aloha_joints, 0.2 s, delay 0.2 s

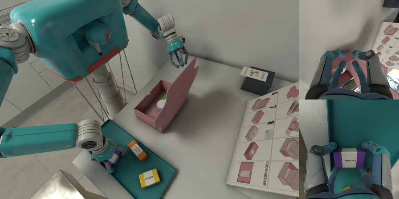R joints 54 64 -74 102 75 -71 1, 425 -324 22, 0 0 -100, 64 77 0, 80, tips 0 -47 123, 47 0 123, 0 47 123, -47 0 124. L joints 19 36 -19 129 33 -92 -92, 444 228 134, 55 -20 -81, 65 72 26, 26, tips 0 20 123, 20 0 123, 0 -20 123, -20 0 123. Torso joints 499. Base. Camera 720 -349 605, -45 47 -76, 80 59 -11
[0.331, 0.625, -0.336, 2.260, 0.572, -1.605, -1.601, 0.21, 0.000, 0.020, 0.123, 0.020, 0.000, 0.123, 0.000, -0.020, 0.123, -0.020, 0.000, 0.123, 0.946, 1.111, -1.286, 1.779, 1.306, -1.233, 0.017, 0.63, 0.000, -0.047, 0.123, 0.047, 0.000, 0.123, 0.000, 0.047, 0.123, -0.047, 0.000, 0.124, 0.499, 0.000, 0.000, 0.000]

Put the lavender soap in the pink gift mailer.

[0.333, 0.625, -0.336, 2.260, 0.572, -1.606, -1.601, 0.21, 0.000, 0.019, 0.123, 0.020, 0.000, 0.123, 0.000, -0.020, 0.123, -0.020, 0.000, 0.123, 0.948, 1.109, -1.296, 1.772, 1.303, -1.223, 0.017, 0.56, 0.000, -0.041, 0.123, 0.042, 0.000, 0.123, 0.000, 0.042, 0.123, -0.043, 0.000, 0.124, 0.499, 0.000, 0.000, 0.000]
